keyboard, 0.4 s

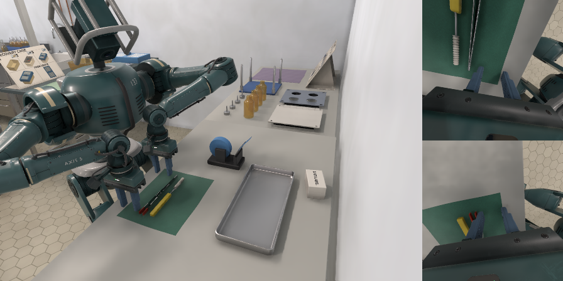R -267 539 619, 0 100 0, -91 0 41, 38. L -194 539 789, 0 100 0, -91 0 41, 40. Base. Camera 1440, -2 48 88, 100 5 0

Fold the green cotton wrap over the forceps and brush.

R> d1 f7 L> f7 z3
